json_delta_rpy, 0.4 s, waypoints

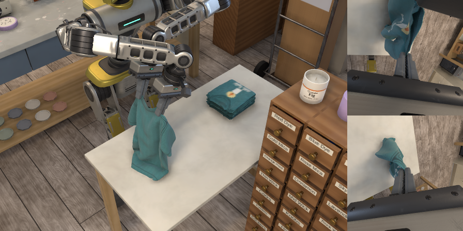R 475 -145 272, -7 -42 -91, 3 -91 42, 3. L 363 -146 272, 9 -42 -90, 4 -91 42, 3. Base. Camera 1237 -656 1139, -58 43 -70, 62 79 -2

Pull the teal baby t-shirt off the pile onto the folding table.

{"right": {"position": {"x": -5.8, "y": 101.4, "z": -110.0}, "rotation": {"roll": 2.4, "pitch": -0.3, "yaw": -0.1}, "grip": 0.05}, "left": {"position": {"x": -3.6, "y": 100.7, "z": -106.7}, "rotation": {"roll": 2.6, "pitch": -0.1, "yaw": 0.0}, "grip": 0.00}}
